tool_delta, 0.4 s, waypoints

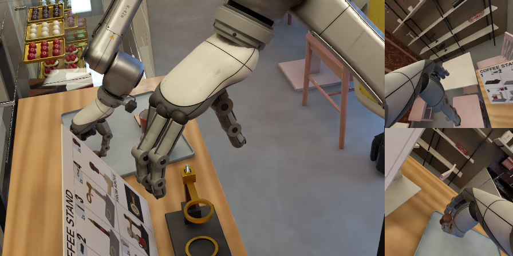R -299 823 1065, 0 100 0, -97 0 -25, 22, tips 15 31 134, 25 69 135, 6 70 135, -11 45 61. L -26 393 497, 0 100 0, 83 0 56, 104, tips 9 10 133, 25 -112 135, 7 -113 135, -11 -113 131. Base. Camera 899, -4 58 81, 100 7 0

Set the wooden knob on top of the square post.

R548459444500500475485t500516495i499493498m500493497r499502499 L500501500
